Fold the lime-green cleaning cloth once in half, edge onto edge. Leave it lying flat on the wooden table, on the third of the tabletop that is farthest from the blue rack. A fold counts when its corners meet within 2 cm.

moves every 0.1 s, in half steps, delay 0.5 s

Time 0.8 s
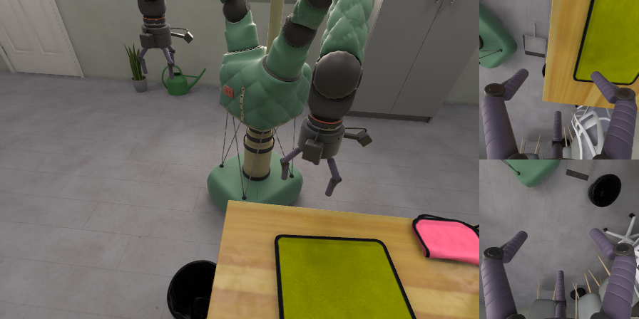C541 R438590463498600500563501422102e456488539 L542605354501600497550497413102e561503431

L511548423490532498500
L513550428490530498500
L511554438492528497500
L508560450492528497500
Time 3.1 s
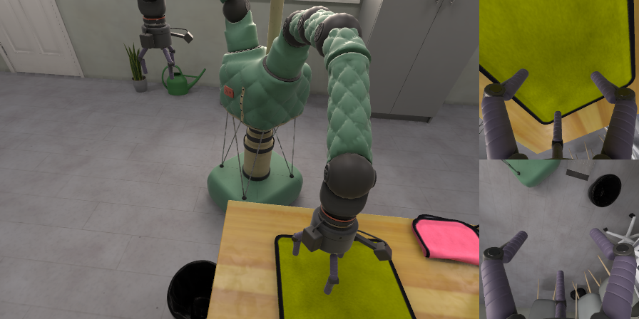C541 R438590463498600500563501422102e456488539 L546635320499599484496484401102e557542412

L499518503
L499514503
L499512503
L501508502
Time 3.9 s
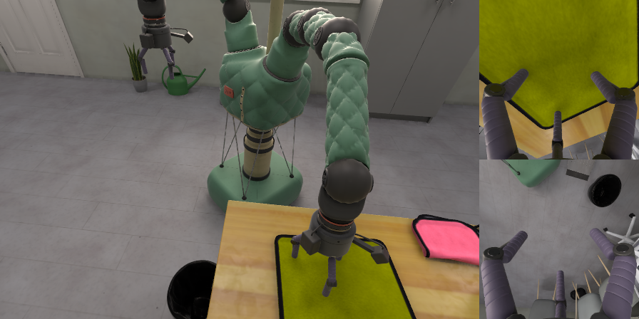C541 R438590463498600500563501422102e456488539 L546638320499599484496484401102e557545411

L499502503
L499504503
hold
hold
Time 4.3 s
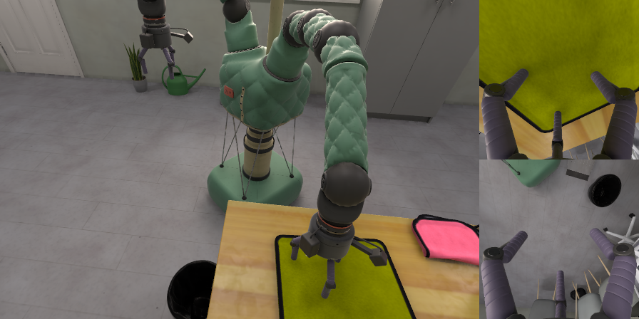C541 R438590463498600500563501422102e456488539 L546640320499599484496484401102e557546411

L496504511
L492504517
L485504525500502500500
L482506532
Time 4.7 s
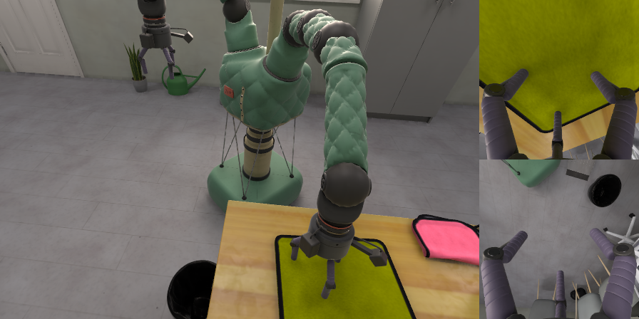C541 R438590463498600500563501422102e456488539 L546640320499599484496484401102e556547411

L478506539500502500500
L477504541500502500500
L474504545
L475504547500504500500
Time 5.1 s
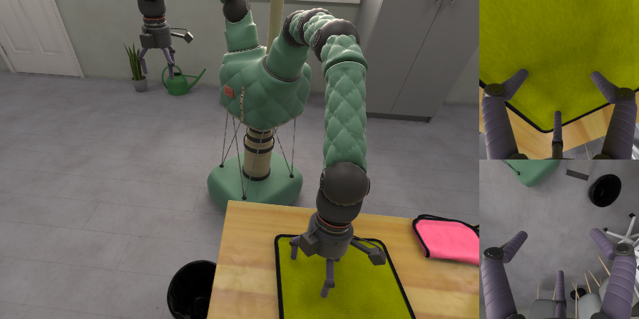C541 R439590462498600500563501422102e456488538 L545640321499599484496484401102e556545411

L474504545
L477504541
L481504535501502502500
L485504529
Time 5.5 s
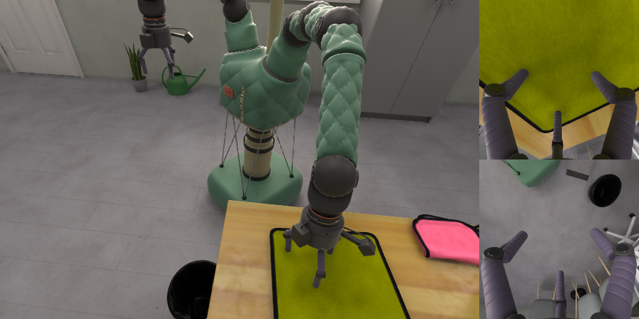C541 R438590463498600500563501422102e456488539 L542640326499599484495484401102e556540413

L489504520
hold
hold
hold
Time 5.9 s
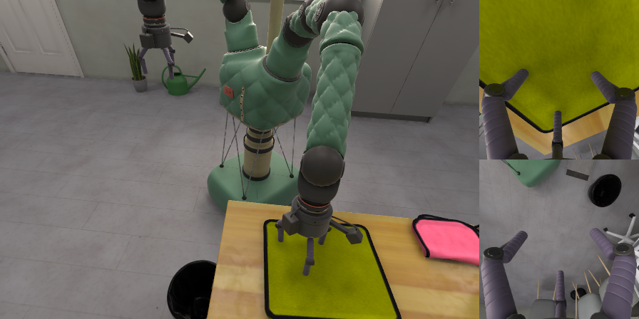C541 R438590463498600500563501422102e456488538 L539640332499599483493483402102e556534415

L493504514
L490504522
L485504531500502500500
L481504535
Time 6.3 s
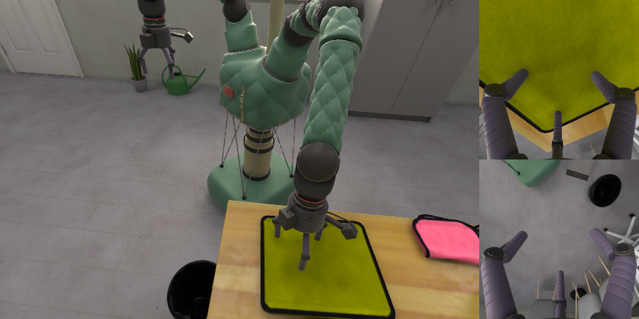C541 R438590463498600500563501422102e456488538 L537640335499599484493484402102e556531416

L477504541500504500500
L472506546
L471504546501504502500
L469504547
L471504546501504502500
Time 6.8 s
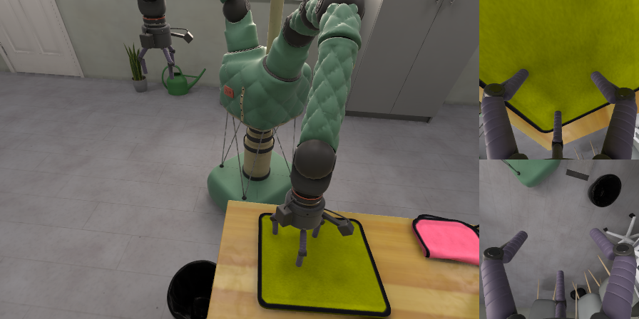C541 R438590463498600500563501422102e456488539 L536640337499599484492484402102e556530416

L473506547
L475506547500504500500
L476508544
L480506538
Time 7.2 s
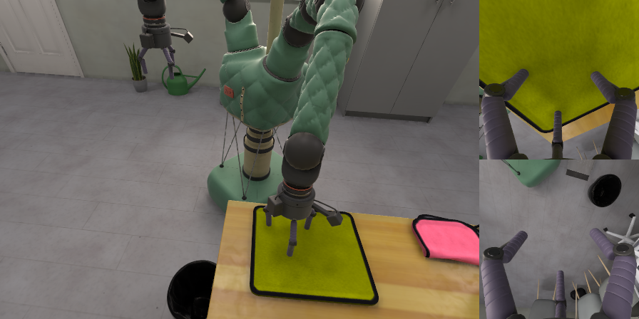C541 R438590463498600500563501422102e456488538 L531640344499599484490484402102e554525419

L485506531501502502500
L490506522
hold
hold
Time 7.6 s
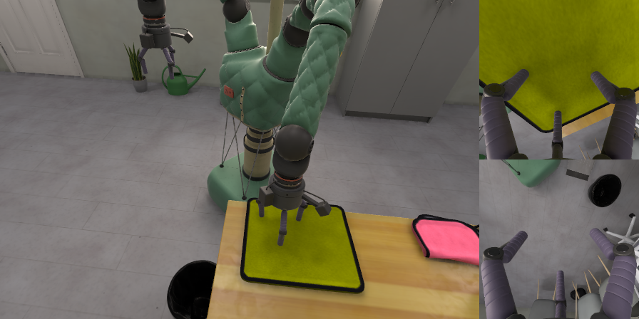C541 R438590463498600500563501422102e456488538 L527640351499599484488483402102e553521421

hold
hold
hold
R503498501499500498464
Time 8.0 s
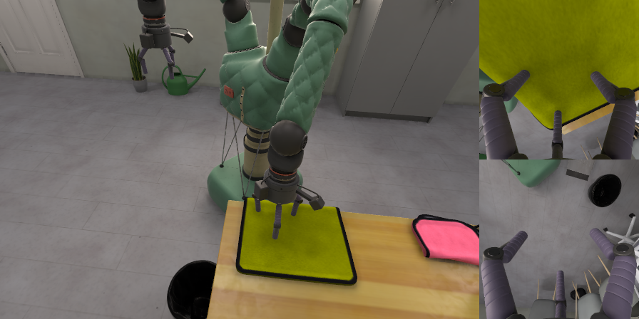C541 R438590463498600500563501422102e456488538 L525640354498599484487484402102e553520422

R506498495498506495500 L498498510497502499500
R512498488498512490500 L499490512495504498500
R519498483497518488500 L499480512494504496500
R522498481495520485500 L501472511494504496500
R526500479494522483500 L501468506491506495500
R526502479495524480500 L502466508490506493500
R527502477497526479500 L503466507490508492500
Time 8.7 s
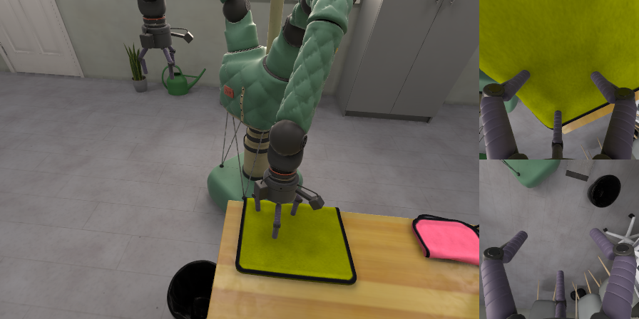C541 R439590462500600500562499421095e456488538 L525640354499599483487483402101e553519423

R528500474496528477500 L504464509489508490500
R530500473494530478500 L508466512488510488500
R531504472495530476500 L510466513488510488500
R533506472495532476500 L516468515487510486500
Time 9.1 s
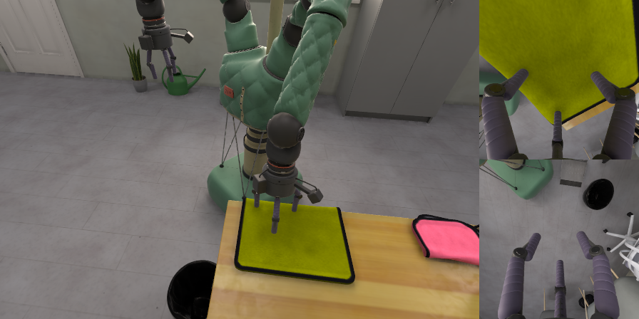C541 R442590459508600497553494415066e455489537 L525637355500598480484480403102e553516425

R534506469495534474500 L518470516485510482500
R533506467495536474500 L521472521485510481500
R533506465494536472500 L524472524482510480500
R534506463494538472500 L528474527481510478500
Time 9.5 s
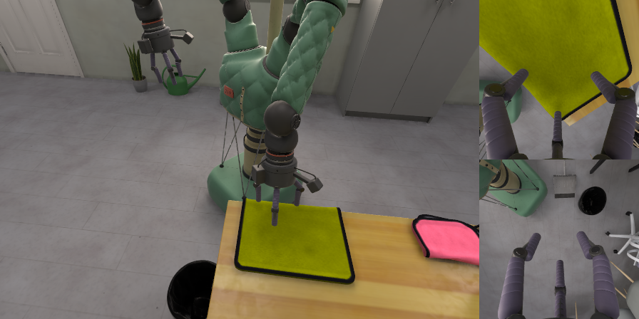C541 R448591453521598492535485407066e454491534 L526631357505596473477474406102e553510429

R537508461493538470500 L530478528480512476500e501486522
R539510460493538470500 L530482528479512474500
R541514459493538470500 L531484530477512473500
R541516459491536471500 L532486532477510473500
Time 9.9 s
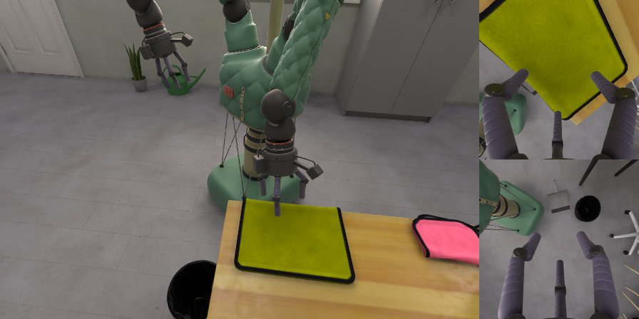C541 R453592448531594486516480403066e453493532 L529627359511593465470470410102e554507433

R543518459491536471500 L535488533475510474500
R544520456489534472500 L535492533475510474500
R545524453488534475500 L534498535475510474500
R546528451487530475500 L531504534476510476500
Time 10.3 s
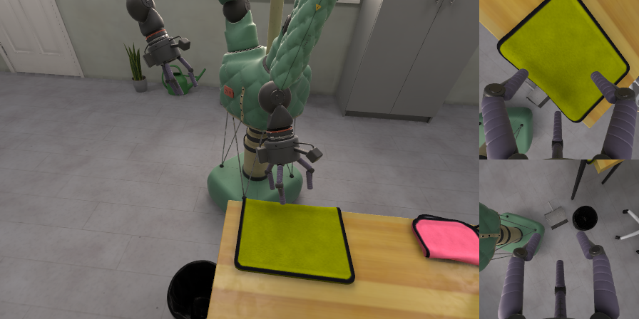C541 R459594441542587474490476403066e451496530 L534624363521586454459465416102e554504437

R546530451483530477500 L531508534474508477500
R546534451482528480500 L530510532473508479500
R546538452481526482500 L529512535473508479500
R546542452479522483500 L528512531474506481500
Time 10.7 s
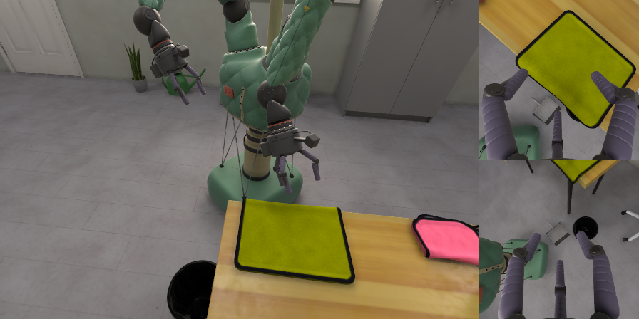C541 R466597433550578461466476409066e451499527 L540623368530575441449461424102e555504441

R545544453478520486500 L524514529475506483500
R545546453477518488500 L522516525475504485500
R545546455476516491500 L522518523475504485500
R547548454474514492500 L519518522478504486500
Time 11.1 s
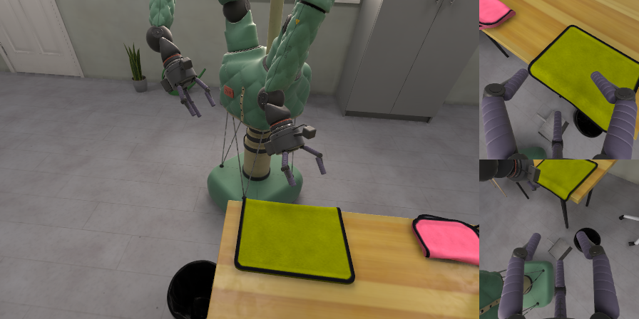C541 R474603424552567446447475419066e452504523 L545624374536561429439458433102e554509442

R547550454474512492500 L519520522480504485500
R545548455475512494500 L517522519481502487500
R544546456474512496500 L515524518482502489500
R543546459474510496500 L512524512482502490500
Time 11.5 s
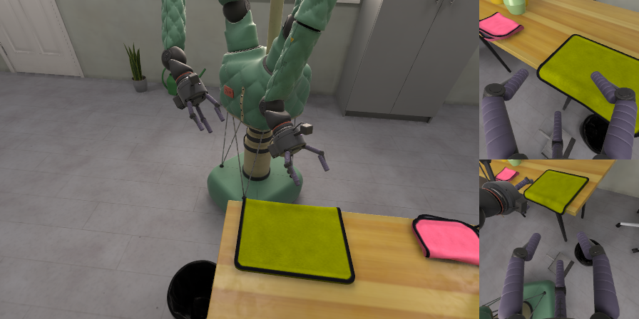C541 R481611415550555433435472429066e454513517 L550628378539545420432455442102e553517440

R543546459474510496500 L509522511485502491500
R540546458476508496500 L510522507487500491500
R538544458477508497500 L508520503488500492500
R535544462479508497500 L507520501490500492500
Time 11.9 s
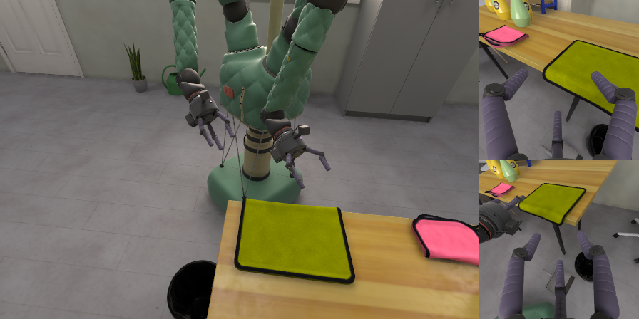C541 R489620407547543423429466438066e459526510 L553631381540532414427454449102e553527437

R535542466479508498500 L507518501490500493500
R535538471481508498500 L506518504490500493500
R534534473483508497500 L505514502490500493500
R534532473483508497500 L504514500490502493500
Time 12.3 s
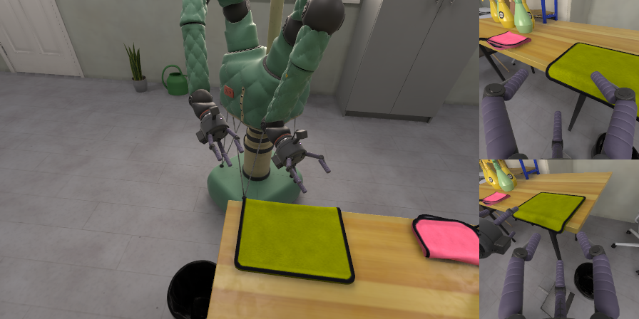C541 R496628399543531415425460448066e465540504 L555636383541522411424454454102e552538434

R530528475486506498500 L504512500493502494500
R521518484490504498500
L501502502497500499500
hold
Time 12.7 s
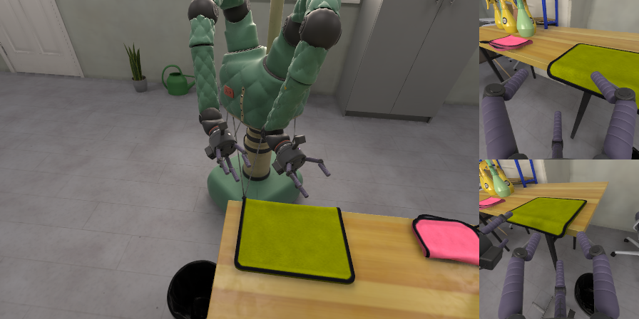C541 R502637392539519410421456457066e472556498 L556640383542514410422454457102e552548432

R501496502
hold
hold
hold
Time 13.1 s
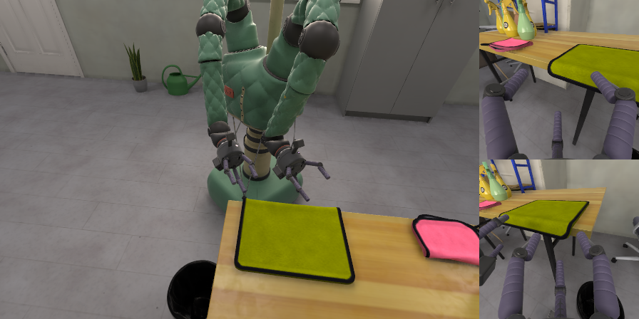C541 R507642388536512408419454462066e477564496 L557643382541509409421455459102e552552431

hold
R500494504 L500496500
R500492504
hold
hold
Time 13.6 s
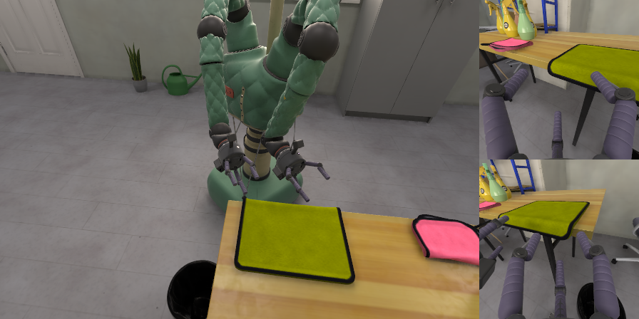C541 R507642388536511407419454463066e477565495 L557643382542509409421455459102e552552431

R501496502
hold
hold
R503496497498500501507 L505496496500500500471
R506496489 L509494491
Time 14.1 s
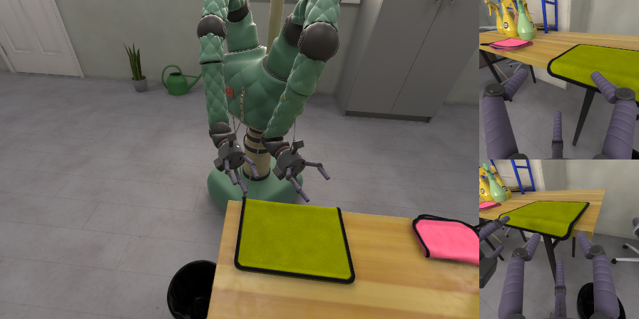C541 R507641388536511407419454463066e477564495 L557643382541509409421455459102e552552431

R510494482497500499500 L511494482497500499500
R512494477497500499500 L515494475496500500500
R514496474496500500500 L517494470
R515494467 L520494467496500502500
R517496466496500502500 L520492467496500502500
R514494463496500502500 L520492467
R514496467496500500500 L519492469496500500500
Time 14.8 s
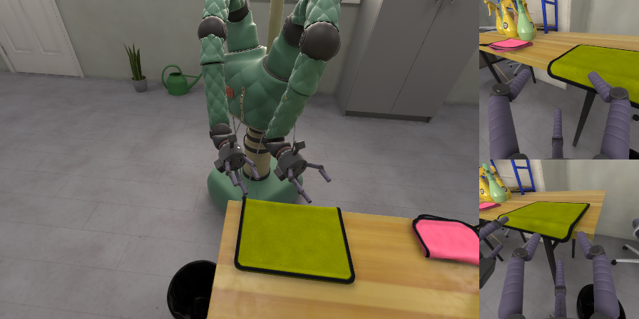C541 R508641386536511407419454463066e478565495 L558643380541509409421455459088e553552431

R513496470496500500500 L518494472
R513496476 L515494475
R509494481 L514492478498500501500
L509494487498500501500
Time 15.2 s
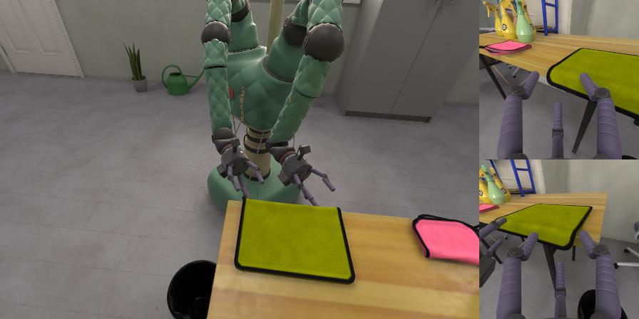C541 R510641380536509407419453464073e481569493 L561642375542507409421454460073e555552430

hold
hold
R501496502
hold
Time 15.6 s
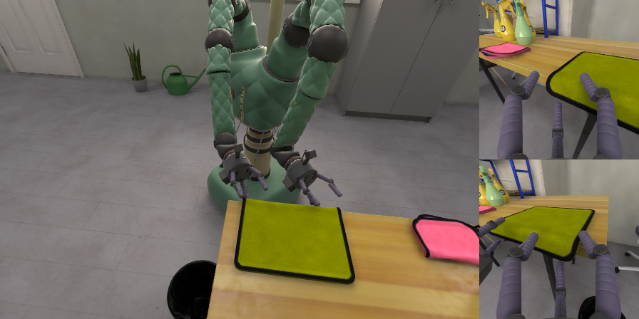C541 R513641374536507407419452465073e484574491 L564642369542505409421453461073e558553429

hold
R503494497 L500492500
R503490492 L498488496
R503486492498500501500 L500482496
R502484495 L503478497
R500482504 L502474504
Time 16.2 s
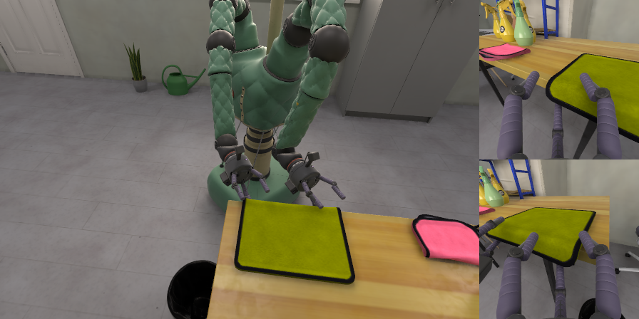C541 R513641373536507407419452465073e485574490 L565642367542504409421452461073e558553429

R498478510 L500474509
R497476517 L497472512
R496474520 L496472515
R494470520 L494470516
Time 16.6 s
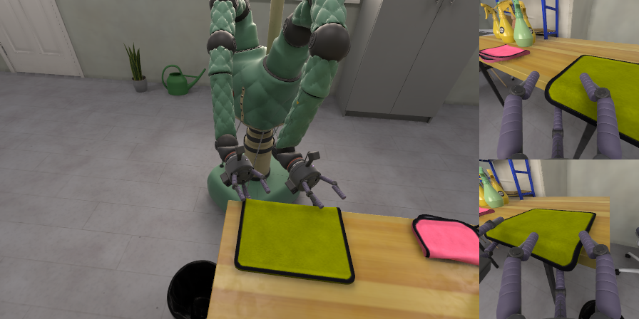C541 R514640371536506407419452466073e485575490 L565640366542505409421452461073e559551429

R495470518 L494470516
R496468511 L496470511
R499472503 L501472502
R504472494 L504472494
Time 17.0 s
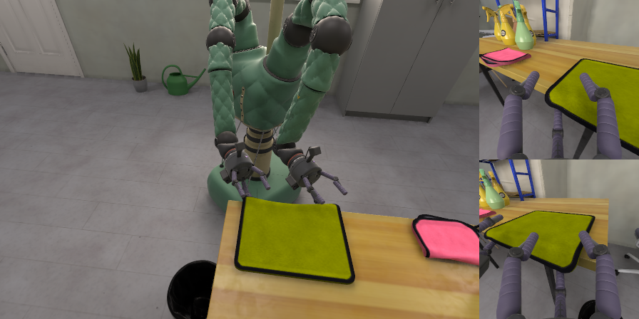C541 R513636373536506407420452466073e484570491 L565636368542505409421452461073e559547430

R506472489 L508472488
R509476485 L507478486
R506480484 L507482486
R504486489 L504490489
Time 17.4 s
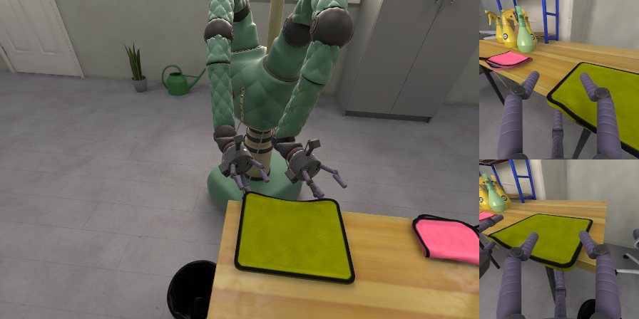C541 R512632375536506407419452466073e483565492 L564632369541505409421452461073e558543431

hold
hold
hold
hold
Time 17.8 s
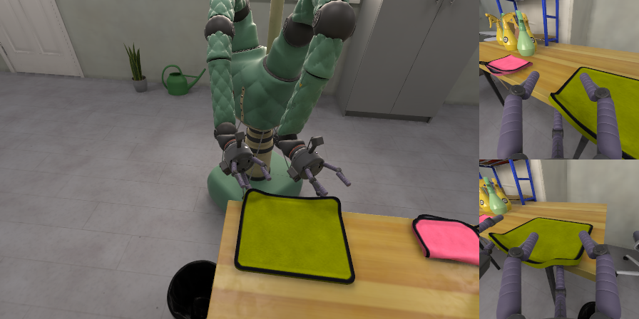C541 R513629372536506407419452466073e484563491 L565628367542505409421452461073e559540432

hold
R500506504 L502504504
R500516504 L500514504
R500522504 L500522504
R500520504 L500524504
